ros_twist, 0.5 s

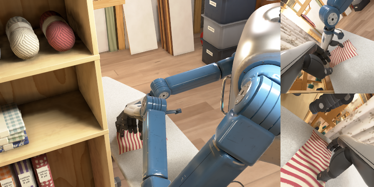R 656 -300 900, 10 -14 -98, 86 51 1, 121, tips 21 -5 176, 29 137 178, 5 137 178, -18 138 172, -39 136 151. L 564 -147 1030, 17 1 -99, -64 76 -10, 24, tips 21 -44 176, 30 -89 178, 5 -89 178, -17 -90 173, -39 -92 155. Camera 84 985 2028, 32 -78 -54, -93 -36 -5

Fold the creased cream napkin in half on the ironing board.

right_twist: {linear: {x: 0.002, y: -0.002, z: -0.001}, angular: {x: 0.00, y: 0.01, z: -0.01}}
right_gripper: {position: 0.119}
right_thumb: {thumb_x: -0.001, thumb_y: 0.002, thumb_z: 0.002}
right_index: {index_x: 0.002, index_y: 0.002, index_z: 0.000}
right_middle: {middle_x: 0.000, middle_y: 0.000, middle_z: 0.000}
right_ring: {ring_x: 0.000, ring_y: 0.000, ring_z: 0.000}
right_little: {little_x: 0.000, little_y: 0.000, little_z: 0.000}
left_twist: {linear: {x: 0.000, y: 0.000, z: 0.000}, angular: {x: 0.00, y: 0.00, z: 0.00}}
left_gripper: {position: 0.024}
left_thumb: {thumb_x: 0.000, thumb_y: 0.000, thumb_z: 0.000}
left_index: {index_x: 0.000, index_y: 0.000, index_z: 0.000}
left_middle: {middle_x: 0.000, middle_y: 0.000, middle_z: 0.000}
left_ring: {ring_x: 0.000, ring_y: 0.000, ring_z: 0.000}
left_little: {little_x: 0.000, little_y: 0.000, little_z: 0.000}
